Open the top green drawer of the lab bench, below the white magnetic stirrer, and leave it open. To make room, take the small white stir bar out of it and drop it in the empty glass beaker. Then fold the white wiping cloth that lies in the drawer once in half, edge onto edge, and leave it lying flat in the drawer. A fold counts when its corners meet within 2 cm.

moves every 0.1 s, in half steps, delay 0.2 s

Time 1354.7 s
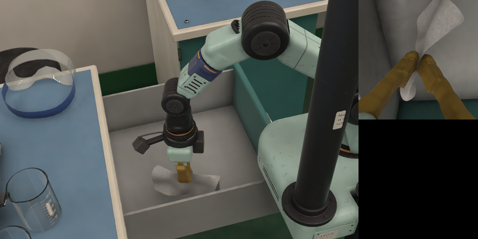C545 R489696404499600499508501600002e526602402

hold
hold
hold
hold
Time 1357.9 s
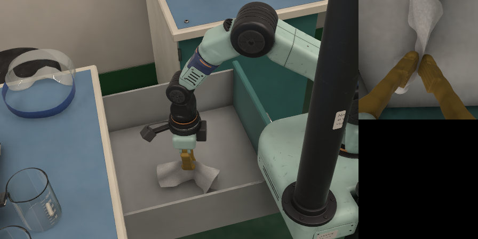C545 R491705420499600497508503600002e523608411

R501508521497500501500
R500504513
hold
hold
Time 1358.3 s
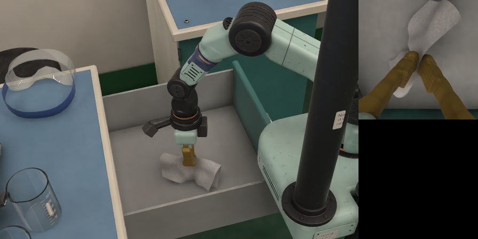C545 R491707425499600494507506600002e523610415

R500500500
hold
R502502505
R503506512498502499500
R503510517
R502510519497500501500
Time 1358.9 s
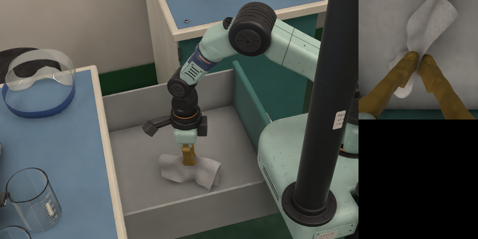C545 R491707425499600495508505600002e523611416

R504508520497500501500
R506506520
R503506521498500499500
R501508521
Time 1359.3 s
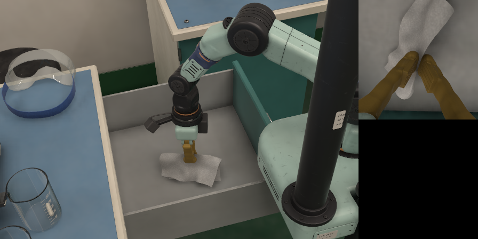C545 R492709429499600493508508599002e523613419

R502510519496500500500
R504510515492500503500
R502508514490500502500
R502508514490500502500
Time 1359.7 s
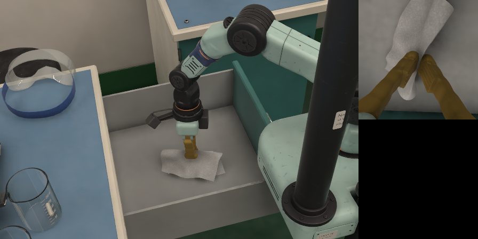C545 R492711433499600490508510599002e524616422

R501508516490500502500
R503508517490500502500
R504506515490500502500
R504506515491500500500
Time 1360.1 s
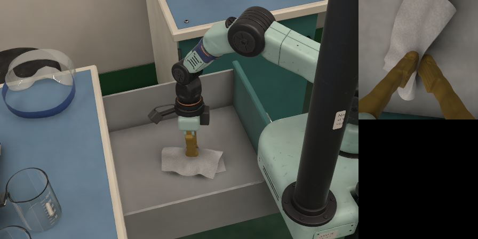C545 R493712436498599483508517598002e525619426

R501508512488502501500
R501508512487502500500
R502506510486500502500
R502506510486500502500
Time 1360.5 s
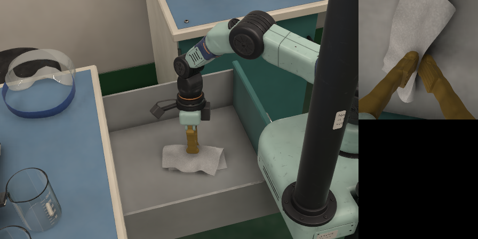C545 R493714439497597475508525596002e526624430

R502506510484500501500
R499506511484500501500
R500504509488500503500
hold
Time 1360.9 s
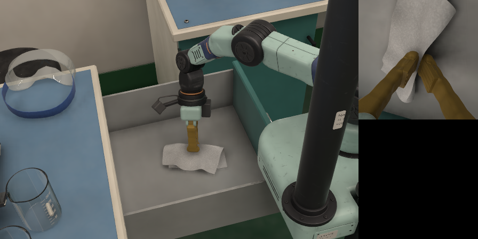C545 R493715441496593465508536593002e527632434

hold
hold
hold
hold
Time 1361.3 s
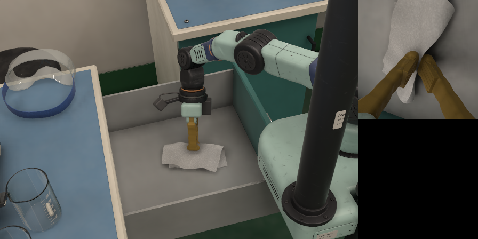C545 R493716442495591459508541591002e529638435

hold
hold
hold
hold
